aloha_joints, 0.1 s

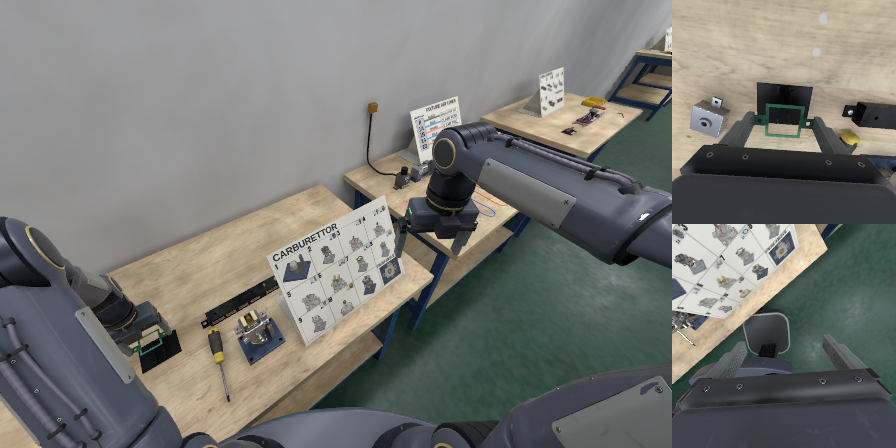R joints -2 6 14 95 -21 85 19, 391 -213 369, 0 0 -100, 0 -100 0, 110. L joints 17 34 -31 101 3 35 -11, 372 479 70, 0 0 -100, 55 -84 0, 83. Torso joints 593. Base. Camera 55 -4 772, 72 -5 -69, -6 -100 0
[0.305, 0.591, -0.539, 1.761, 0.054, 0.612, -0.190, 0.76, -0.030, 0.105, 0.251, 1.664, -0.363, 1.483, 0.334, 1.00, 0.593, 0.000, 0.000, 0.000]

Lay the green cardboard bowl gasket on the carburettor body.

[0.210, 0.493, -0.589, 1.795, 0.003, 0.687, -0.131, 0.73, -0.030, 0.104, 0.251, 1.665, -0.363, 1.482, 0.334, 1.00, 0.593, 0.000, 0.000, 0.000]
